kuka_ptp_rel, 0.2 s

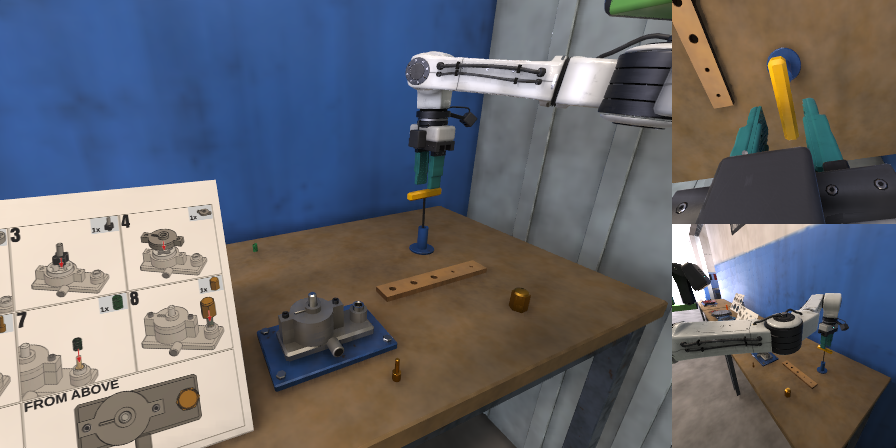R joints 33 90 -83 69 87 -96 -60, 986 -61 174, 0 0 -100, 100 10 0, 36. Torso joints 402. Base. Camera 356 364 364, 88 -29 -37, -31 -95 -2

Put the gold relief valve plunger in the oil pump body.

PTP_REL {A1 0.62, A2 -0.51, A3 -0.13, A4 1.78, A5 -0.24, A6 0.21, A7 1.12}
SET_torso({t1 6.3})
